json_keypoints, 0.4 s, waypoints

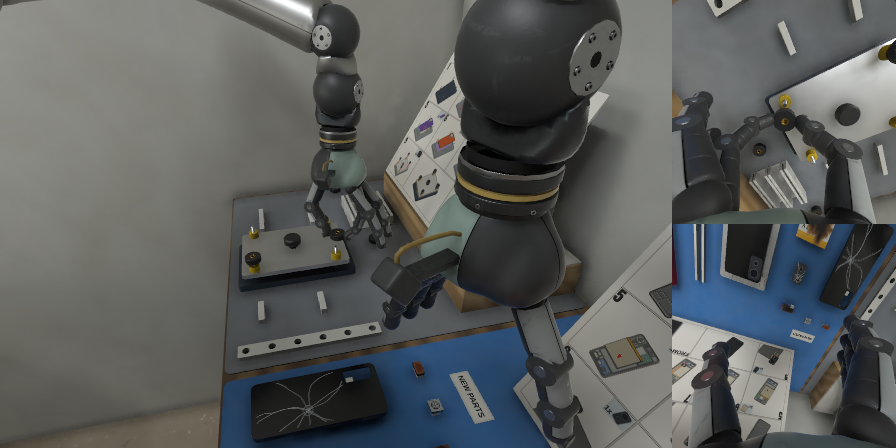R 398 -220 193, 0 0 -100, 0 100 0, 126, tips 0 -75 145, 23 74 147, 0 74 147, -23 74 147. L 512 147 86, -12 -9 -99, -59 81 0, 21, tips 0 21 145, 23 -84 142, 0 -18 147, -23 -84 142. Base. Camera 188 -349 464, 46 71 -53, 82 -57 -5
{"right": {"points": [398.3, -220.3, 313.1, 398.1, -293.2, 193.1, 398.1, -147.1, 193.2], "thumb": [0.0, -75.3, 145.1], "index": [23.0, 73.7, 146.7], "middle": [0.0, 73.7, 146.7], "ring": [-23.0, 73.7, 146.7]}, "left": {"points": [526.3, 157.9, 204.3, 500.1, 163.9, 85.5, 524.4, 130.7, 85.6], "thumb": [0.0, 21.3, 144.7], "index": [23.0, -83.6, 142.0], "middle": [0.0, -17.6, 146.6], "ring": [-23.0, -83.5, 141.9]}, "base": [0.0, 0.0, 0.000]}

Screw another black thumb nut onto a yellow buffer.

{"right": {"points": [398.3, -220.2, 313.1, 398.0, -293.1, 193.1, 398.0, -147.0, 193.2], "index": [23.0, 73.6, 146.8], "middle": [0.0, 73.6, 146.8], "ring": [-23.0, 73.6, 146.8]}, "left": {"points": [519.8, 151.0, 202.8, 498.0, 151.0, 84.1, 513.5, 129.8, 84.1], "thumb": [0.0, 16.9, 143.4], "index": [23.0, -83.7, 141.9], "middle": [0.0, -9.9, 144.5], "ring": [-23.0, -83.7, 141.8]}}
